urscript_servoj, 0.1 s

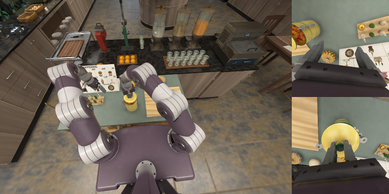R joints -35 50 18 72 0 39 14, 460 89 226, 1 0 -100, -36 93 0, 24. L joints 23 50 16 68 13 50 -59, 523 342 255, 0 -18 -98, 46 87 -16, 94. Torso joints 933. Base. Camera 11 -4 942, 51 -5 -86, -10 -100 0
servoj([-0.6092, 0.8717, 0.3132, 1.2594, -0.0022, 0.6887, 0.2383]) # right
rq_move(189) # right
servoj([0.3942, 0.8690, 0.2828, 1.1952, 0.2217, 0.8711, -1.0246]) # left
rq_move(0) # left
set_torso([0.933])
set_base([0.000, 0.000, 0.0000])

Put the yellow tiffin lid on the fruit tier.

servoj([-0.6150, 0.8887, 0.3066, 1.2405, 0.0005, 0.6946, 0.2426]) # right
rq_move(255) # right
